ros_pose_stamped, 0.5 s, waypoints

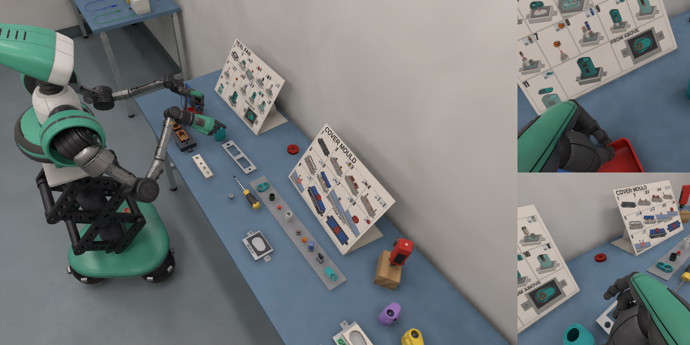R 584 -138 134, 57 35 -74, 54 -84 2, 49, tips 15 3 124, 15 90 126, 6 44 73, -10 40 64, -22 39 58. L 602 93 29, 0 -29 -96, -100 -1 0, 0, tips 15 -39 125, 17 -53 126, 6 -45 63, -10 -42 56, -22 -42 51. Base. Camera 127 -1240 1237, 34 54 -77, 86 -52 1
right_pose: {position: {x: 0.5838, y: -0.1384, z: 0.1344}, orientation: {x: -0.895, y: -0.263, z: -0.348, w: 0.091}}
right_gripper: {position: 0.0489}
right_thumb: {thumb_x: 0.0149, thumb_y: 0.0029, thumb_z: 0.1244}
right_index: {index_x: 0.0150, index_y: 0.0902, index_z: 0.1259}
right_middle: {middle_x: 0.0063, middle_y: 0.0435, middle_z: 0.0733}
right_ring: {ring_x: -0.0096, ring_y: 0.0403, ring_z: 0.0642}
right_little: {little_x: -0.0216, little_y: 0.0387, little_z: 0.0580}
left_pose: {position: {x: 0.6024, y: 0.0927, z: 0.0294}, orientation: {x: 0.702, y: -0.696, z: 0.104, w: 0.106}}
left_gripper: {position: 0.0000}
left_thumb: {thumb_x: 0.0152, thumb_y: -0.0393, thumb_z: 0.1247}
left_index: {index_x: 0.0171, index_y: -0.0525, index_z: 0.1260}
left_middle: {middle_x: 0.0062, middle_y: -0.0451, middle_z: 0.0630}
left_ring: {ring_x: -0.0104, ring_y: -0.0422, ring_z: 0.0558}
left_little: {little_x: -0.0222, little_y: -0.0423, little_z: 0.0508}
base: {forward: 0.0000, left: 0.0000, turn_left: 0.000}

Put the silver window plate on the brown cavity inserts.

right_pose: {position: {x: 0.5844, y: -0.2056, z: 0.1255}, orientation: {x: -0.807, y: -0.523, z: -0.237, w: 0.140}}
right_gripper: {position: 0.0574}
right_thumb: {thumb_x: 0.0148, thumb_y: -0.0019, thumb_z: 0.1243}
right_index: {index_x: 0.0150, index_y: 0.0963, index_z: 0.1248}
right_middle: {middle_x: 0.0063, middle_y: 0.0436, middle_z: 0.0737}
right_ring: {ring_x: -0.0096, ring_y: 0.0402, ring_z: 0.0653}
right_little: {little_x: -0.0207, little_y: 0.0394, little_z: 0.0596}
left_pose: {position: {x: 0.6025, y: 0.0920, z: 0.0292}, orientation: {x: 0.702, y: -0.696, z: 0.104, w: 0.106}}
left_thumb: {thumb_x: 0.0160, thumb_y: -0.0489, thumb_z: 0.1217}
left_index: {index_x: 0.0184, index_y: -0.0427, index_z: 0.1227}
left_middle: {middle_x: 0.0063, middle_y: -0.0443, middle_z: 0.0627}
left_ring: {ring_x: -0.0106, ring_y: -0.0424, ring_z: 0.0557}
left_little: {little_x: -0.0218, little_y: -0.0423, little_z: 0.0507}
base: {forward: -0.0001, left: 0.0001, turn_left: 0.000}
